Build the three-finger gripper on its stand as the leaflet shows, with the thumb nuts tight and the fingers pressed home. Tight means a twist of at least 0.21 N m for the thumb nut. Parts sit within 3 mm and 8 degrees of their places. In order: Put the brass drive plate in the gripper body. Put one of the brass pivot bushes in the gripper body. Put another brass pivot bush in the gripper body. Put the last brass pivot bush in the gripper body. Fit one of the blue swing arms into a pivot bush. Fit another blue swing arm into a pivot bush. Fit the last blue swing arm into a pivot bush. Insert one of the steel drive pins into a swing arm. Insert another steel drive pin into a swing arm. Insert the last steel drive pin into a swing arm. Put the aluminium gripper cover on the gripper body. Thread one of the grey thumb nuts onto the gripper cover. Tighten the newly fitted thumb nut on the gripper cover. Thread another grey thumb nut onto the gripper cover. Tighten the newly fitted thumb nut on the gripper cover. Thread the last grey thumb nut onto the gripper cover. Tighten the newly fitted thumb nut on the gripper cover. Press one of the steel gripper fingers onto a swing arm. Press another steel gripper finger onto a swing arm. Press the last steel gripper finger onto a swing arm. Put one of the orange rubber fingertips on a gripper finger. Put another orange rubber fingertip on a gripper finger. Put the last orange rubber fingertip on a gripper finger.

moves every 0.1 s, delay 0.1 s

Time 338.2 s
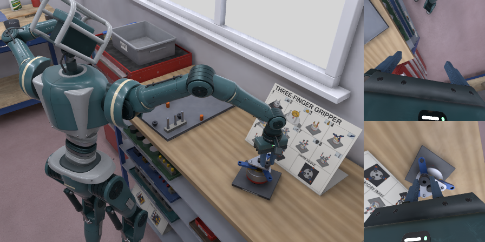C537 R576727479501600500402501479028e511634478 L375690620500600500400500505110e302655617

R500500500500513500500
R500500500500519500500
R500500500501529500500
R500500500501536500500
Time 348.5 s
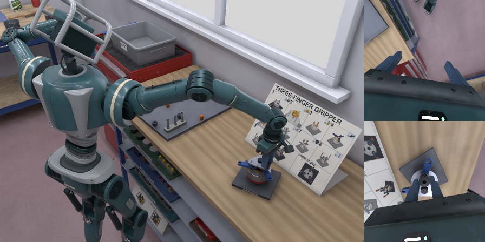C537 R576727479501600500421501438028e510636474 L375690620500600500400500505110e302655617

R501500500501522500500
R501499500501515500500
R501499500500513499500
R500500500500513499500
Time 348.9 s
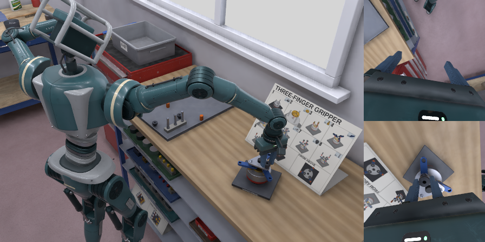C537 R576727479501600500406501467028e511635477 L375690620500600500400500505110e302655617

R500500500500513500500
R500500500500513500500
R500500500500513500500
R500500500500513500500
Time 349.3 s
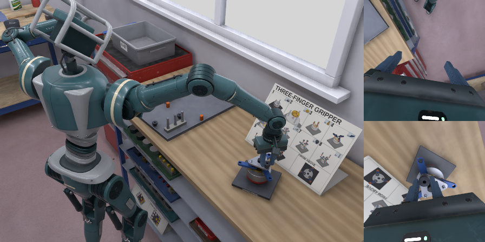C537 R576727479502600500401502487028e511634479 L375690620500600500400500505110e302655617

R501500500500519500500
R500500500501529500500
R500500500501536500500
R500500500500539500500
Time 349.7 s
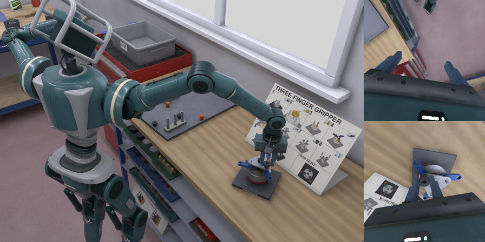C537 R576727479501600500403501523028e511633482 L375690620500600500400500505110e302655617

R500500500500539500500
R500500500501539500500
R500500500501539500500
R500500500500539500500
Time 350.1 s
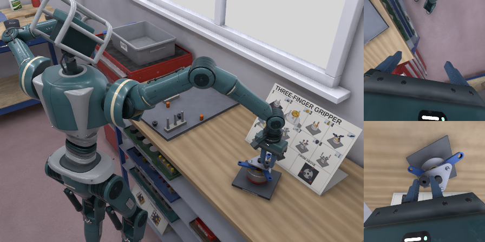C537 R576727479501600500432500574028e513632488 L375690620500600500400500505110e302655617

R500500500500539500500
R500500500500538500500
R500500500500539500500
R500500500500539500500
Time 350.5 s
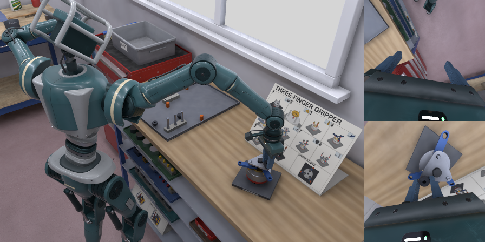C537 R576727479501600500486500599028e514633494 L375690620500600500400500505110e302655617

R500500500500530500500
R500500500500514500500
hold
hold
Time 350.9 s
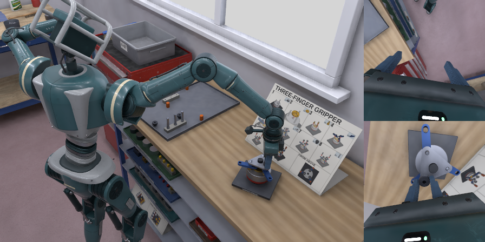C537 R576727479501600500520500598027e515633499 L375690620500600500400500505110e302655617

R500500500500500500515
R500500500500500500514
hold
hold
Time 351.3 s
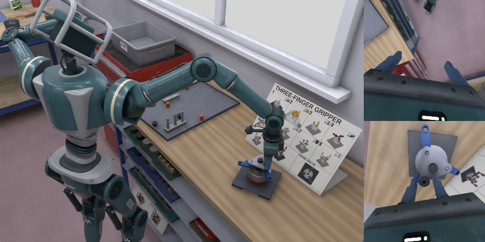C537 R576727479501600500520500598041e515633499 L375690620500600500400500505110e302655617

hold
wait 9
R500500500500493500500
R500500500500481500500
R500500500500473500500
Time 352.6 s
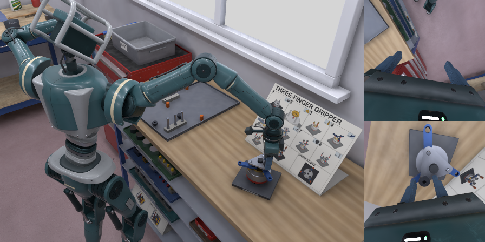C537 R576727479501600500512500599041e515633498 L375690620500600500400500505110e302655617

R500500500500470500500
R500500500500469500500
R500500500499470499500
R500500500499470499500
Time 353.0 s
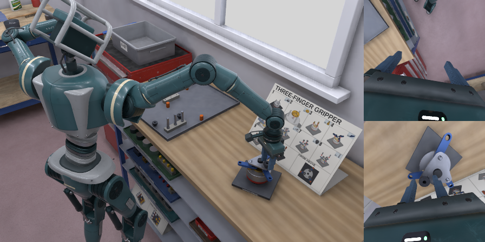C537 R576727479501600500466500594041e514633493 L375690620500600500400500505110e302655617

R500500501500470500500
R500500501500470500500
R500500500500470500500
R500500500500471500500
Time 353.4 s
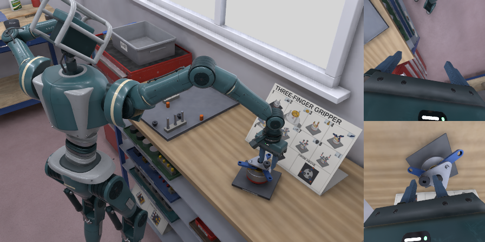C537 R576727479502600500427501569041e513632489 L375690620500600500400500505110e302655617

R500500500499471500500
R500500500499470500500
R500500500500470500500
R500500500500470500500
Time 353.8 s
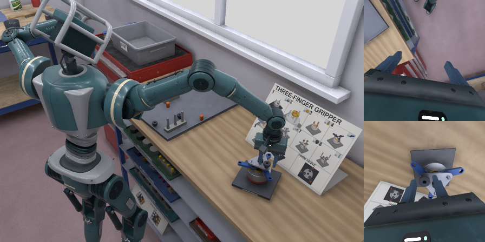C537 R576727479501600500404501529041e512633484 L375690620500600500400500505110e302655617

R500500500500470500500
R500500500500470500500
R500500500500470499500
R500500500499471499500
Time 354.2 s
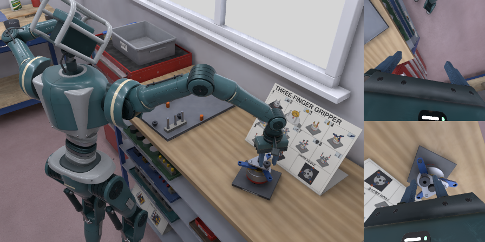C537 R576727479501600501401502483041e511635479 L375690620500600500400500505110e302655617

R500500500499471500500
R500500500500470500500
R499500500500470500500
R499500500500470500500
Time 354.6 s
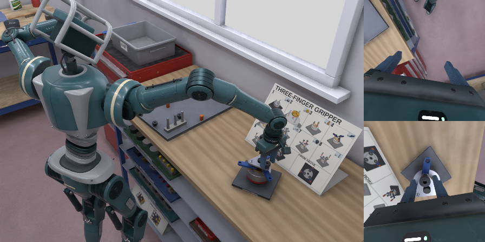C537 R576727479502600501419502441041e510636475 L375690620500600500400500505110e302655617

R500500500500470500500
R500501500500471500500
R500500500499471500500
R500500500499470499500
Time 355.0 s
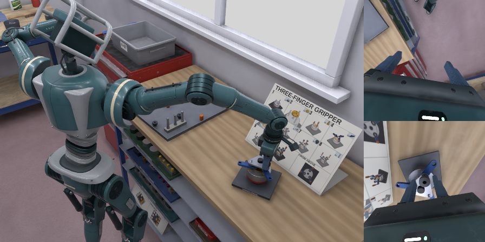C537 R576727479501600501454502411041e510638471 L375690620500600500400500505110e302655617

R500500501500477500500
R500500500500489500500
hold
hold
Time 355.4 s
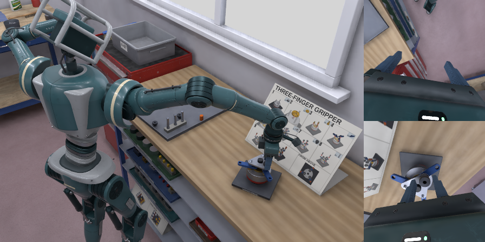C537 R576727479501600501480501402041e510639469 L375690620500600500400500505110e302655617

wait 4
R500500500500500500496
hold
R500500500500500500496
hold
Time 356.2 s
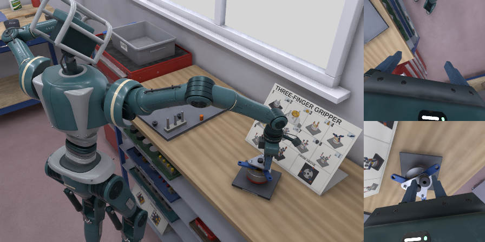C537 R576727479501600501480501402037e510639469 L375690620500600500400500505110e302655617

R500500500500500500496
hold
R500500500500500500496
hold
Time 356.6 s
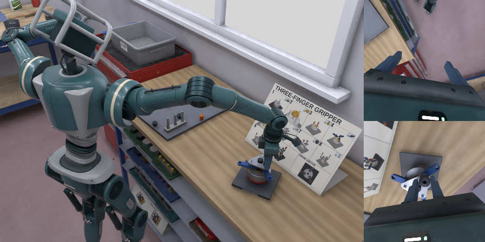C537 R576727479501600501480501402029e510639469 L375690620500600500400500505110e302655617

R500500501500500500496
hold
hold
hold
R500500500
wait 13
R500500500501509500500
R500500500501524500500
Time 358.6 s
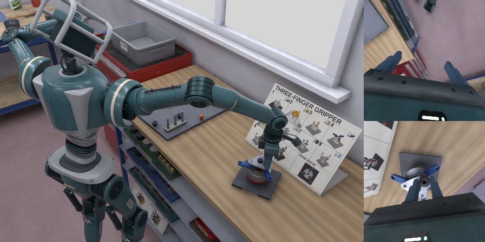C537 R576727479501600501480501402027e509639469 L375690620500600500400500505110e302655617

R500500500500535500500
R500500501500538501500
R500500501501538500500
R500500501501538500500
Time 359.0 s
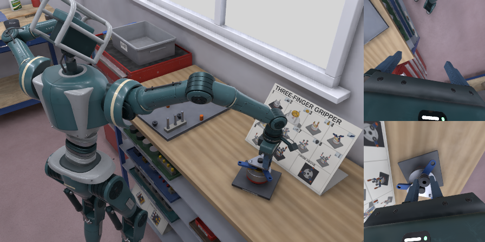C537 R576727479501600500438501421028e510637473 L375690620500600500400500505110e302655617

R500500501501529500500
R501500500500514500500
hold
hold
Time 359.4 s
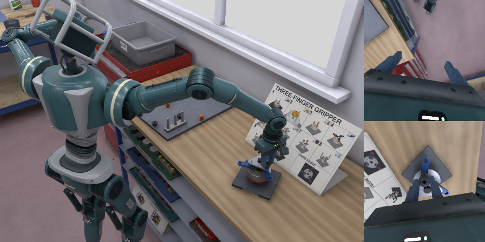C537 R576727479501600500412501453027e510636476 L375690620500600500400500505110e302655617

R500500500500500500515
hold
hold
hold
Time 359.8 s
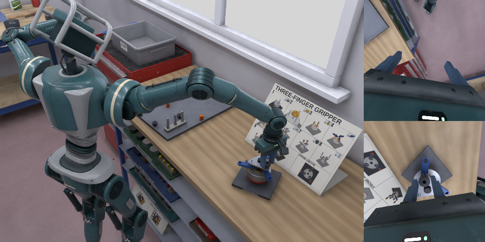C537 R576727479501600500412501453037e511636476 L375690620500600500400500505110e302655617

R500500500
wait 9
R500500500500500500468
hold
hold
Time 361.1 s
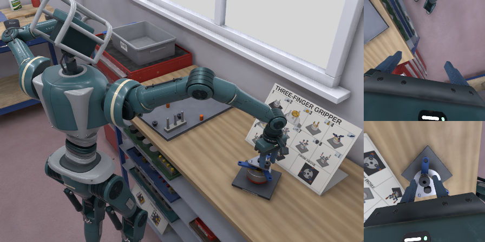C537 R576727479501600500412501453040e511636476 L375690620500600500400500505110e302655617

hold
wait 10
R501500500500501499500
hold
R501500500500502500500
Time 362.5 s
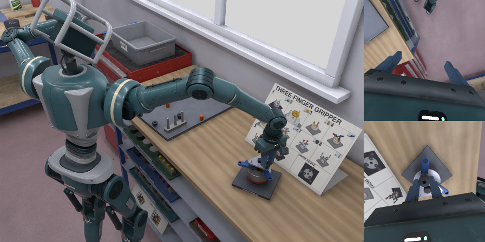C537 R576727479501600500412501453026e511636476 L375690620500600500400500505110e302655617

hold
hold
R501500500501502499500
hold
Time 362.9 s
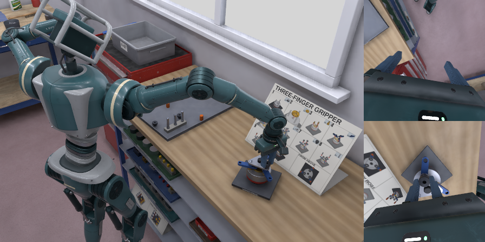C537 R576727479501600500411501454026e511636476 L375690620500600500400500505110e302655617

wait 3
R501500500500501500500
hold
R501500500500501499500
hold
hold
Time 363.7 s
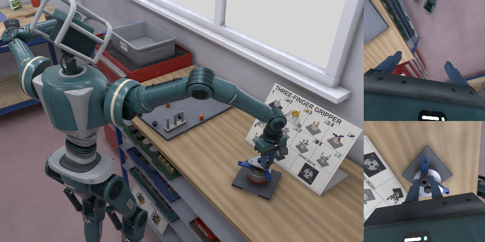C537 R576727479501600501410501456026e511636476 L375690620500600500400500505110e302655617

hold
R501500500500502500500
hold
R501500500500502499500
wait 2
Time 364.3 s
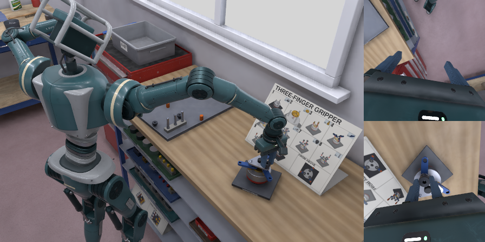C537 R576727479501600500410501457026e511636476 L375690620500600500400500505110e302655617

hold
hold
R501500500500502500500
hold
hold
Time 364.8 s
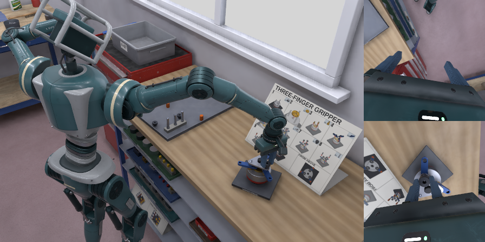C537 R576727479501600500409501458026e511636476 L375690620500600500400500505110e302655617

hold
R500500500500502499500
hold
R501500500
R501500500501502500500
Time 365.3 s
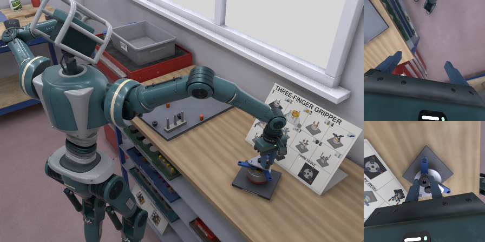C537 R576727479501600500409501459026e511635477 L375690620500600500400500505110e302655617

hold
R501500500500502499500
R501500500500502499500
hold
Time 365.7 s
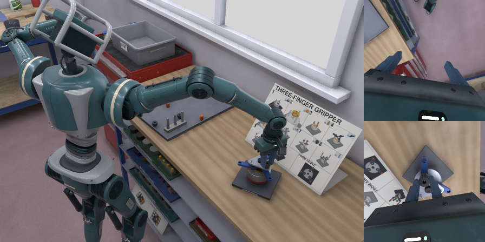C537 R576727479501600500408501461026e511635476 L375690620500600500400500505110e302655617

hold
hold
R501500500500502500500
hold
hold
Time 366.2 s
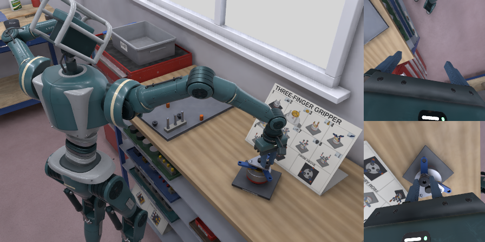C537 R576727479501600500407501462026e511635477 L375690620500600500400500505110e302655617

hold
R501500500500502499500
hold
hold
R501500500500502500500
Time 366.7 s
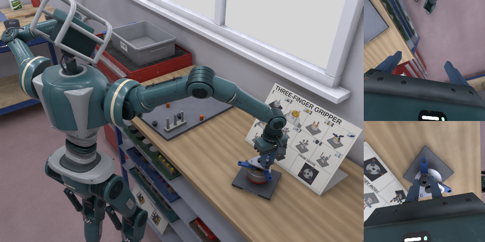C537 R576727479501600500407501463026e511635477 L375690620500600500400500505110e302655617

hold
R501500500500502499500
hold
hold
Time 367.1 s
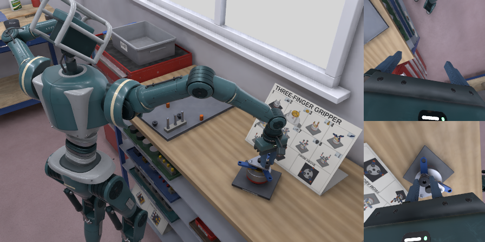C537 R576727479501600500406501465026e511635477 L375690620500600500400500505110e302655617

R500500500501502500500
hold
R500500500500501499500
hold
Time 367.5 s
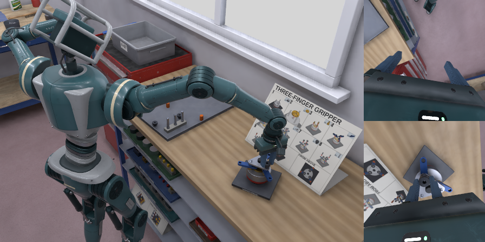C537 R576727479501600500406501466026e511635477 L375690620500600500400500505110e302655617

hold
R501500499500501500500
R501500499500502500500
hold
R501500500500502499500
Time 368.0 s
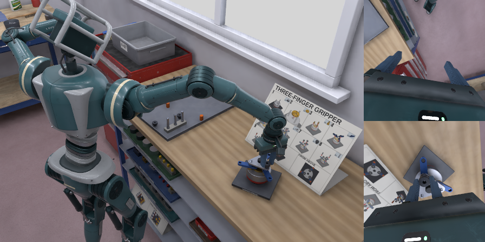C537 R576727479501600500406501467026e511635477 L375690620500600500400500505110e302655617

hold
hold
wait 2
R501500500500502500500
hold
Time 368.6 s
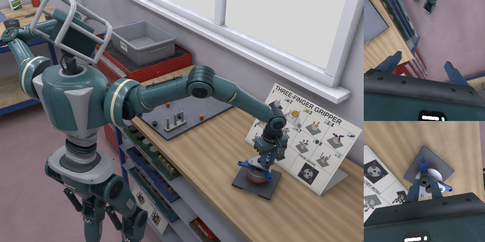C537 R576727479501600500405501468026e511635477 L375690620500600500400500505110e302655617

hold
hold
R501500500500502499500
hold
hold
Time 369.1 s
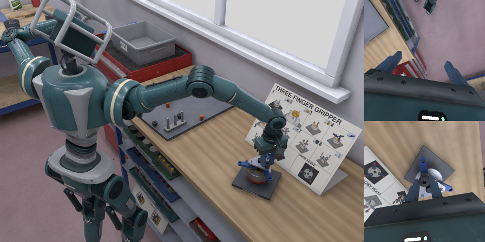C537 R576727479501600500405501470026e511635477 L375690620500600500400500505110e302655617

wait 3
R501500500500501499500
R501500500500502499500
hold
R501500500500502500500
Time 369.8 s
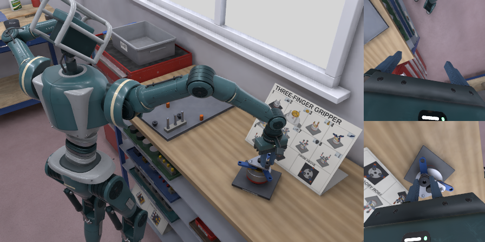C537 R576727479501600500404501471026e511635478 L375690620500600500400500505110e302655617

hold
hold
hold
R501500500500502499500
hold
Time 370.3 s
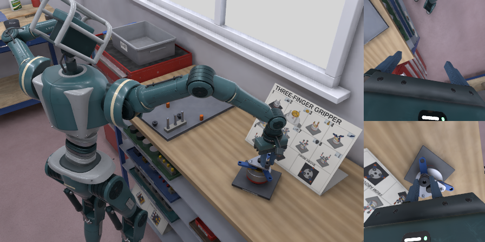C537 R576727479501600500404501472026e511635478 L375690620500600500400500505110e302655617

hold
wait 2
R501500500500502499500
hold
hold
